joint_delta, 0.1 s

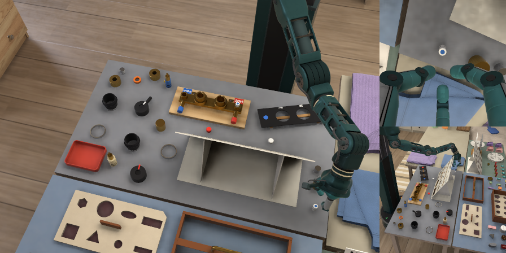R joints -40 60 42 -24 -70 -141, 593 374 94, 0 0 -100, -100 -4 0, 26, tips 0 -21 152, 18 11 152, -18 11 152. Torso joints 629. Base. Camera 1197 227 1321, -46 -25 -85, -43 90 -3

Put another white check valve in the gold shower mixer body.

R500502508502491495499t500500500i500500500m500500500 T475
